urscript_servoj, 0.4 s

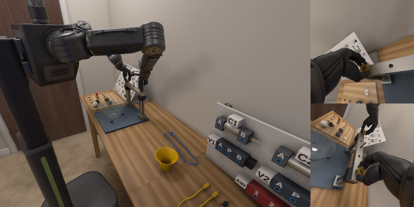R joints 102 47 -129 109 85 -23 6, 492 -131 226, -1 -1 -100, 54 84 -1, 16, tips 12 26 104, 21 55 105, 5 54 105, -8 34 49, -18 34 44. L joints 103 23 -129 105 51 -61 112, 545 95 226, 0 0 -100, -98 -21 0, 16, tips 14 -24 104, 22 -53 105, 6 -53 105, -8 -34 50, -18 -33 45. Torso joints 851. Base. Camera -139 -853 590, 65 62 -44, 69 -72 2
servoj([1.7886, 0.8151, -2.2484, 1.8996, 1.4768, -0.4014, 0.1005]) # right
rq_move(204) # right
set_thumb([0.012, 0.026, 0.104]) # right
set_index([0.021, 0.055, 0.105]) # right
set_middle([0.005, 0.054, 0.105]) # right
set_ring([-0.008, 0.034, 0.049]) # right
set_little([-0.018, 0.034, 0.044]) # right
servoj([1.8016, 0.4051, -2.2543, 1.8283, 0.8918, -1.0711, 1.9474]) # left
rq_move(204) # left
set_thumb([0.014, -0.024, 0.104]) # left
set_index([0.022, -0.053, 0.105]) # left
set_middle([0.006, -0.053, 0.105]) # left
set_ring([-0.008, -0.034, 0.050]) # left
set_little([-0.018, -0.033, 0.045]) # left
set_torso([0.851])
set_base([0.000, 0.000, 0.0000])

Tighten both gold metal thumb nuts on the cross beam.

servoj([1.5756, 0.8126, -1.9882, 2.0904, 0.6689, -1.0193, 1.4313]) # right
rq_move(252) # right
set_thumb([0.017, 0.054, 0.091]) # right
set_index([0.018, 0.037, 0.099]) # right
set_middle([0.004, 0.040, 0.098]) # right
set_ring([-0.009, 0.035, 0.047]) # right
set_little([-0.018, 0.035, 0.043]) # right
servoj([1.7799, 0.6080, -2.2400, 1.7966, 0.9779, -0.5235, 1.0206]) # left
rq_move(249) # left
set_thumb([0.014, -0.046, 0.096]) # left
set_index([0.018, -0.041, 0.101]) # left
set_middle([0.004, -0.041, 0.100]) # left
set_ring([-0.008, -0.035, 0.048]) # left
set_little([-0.018, -0.034, 0.043]) # left
set_base([0.000, 0.000, -0.0001])
